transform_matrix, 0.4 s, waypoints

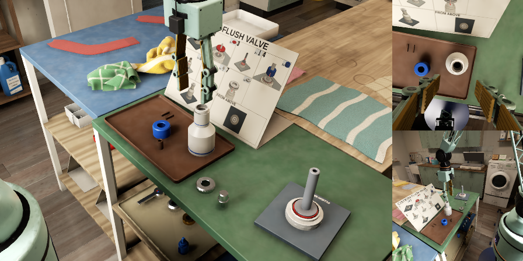R 596 -79 231, 1 -2 -100, -10 -99 2, 78. Camera -86 -675 793, 60 52 -61, 66 -76 0
matrix: 0.995 -0.101 0.005 0.596 -0.100 -0.995 -0.018 -0.079 0.007 0.018 -1.000 0.231; gripper: 0.078

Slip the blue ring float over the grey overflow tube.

matrix: 0.995 -0.100 0.005 0.598 -0.100 -0.995 0.007 0.029 0.005 -0.008 -1.000 0.166
